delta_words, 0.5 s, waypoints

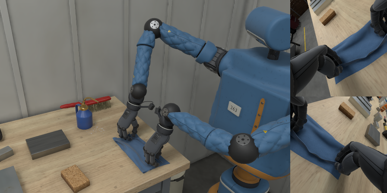R -37 722 1007, 24 96 17, -78 29 -56, 5, tips 18 40 120, 25 60 123, 6 63 123, -14 61 121. L 69 723 859, 23 96 19, 77 -29 56, 5, tips 18 -40 121, 25 -60 123, 6 -63 123, -14 -62 121. Camera 742, 2 45 89, 100 -3 0

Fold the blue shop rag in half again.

R left 4 down 1 near 4 tipaway 0 close 5t500503500i500496500m500498500r500498500 L left 5 down 2 near 3 tipaway 0 close 5t500496499i500502499m500502500r500503500
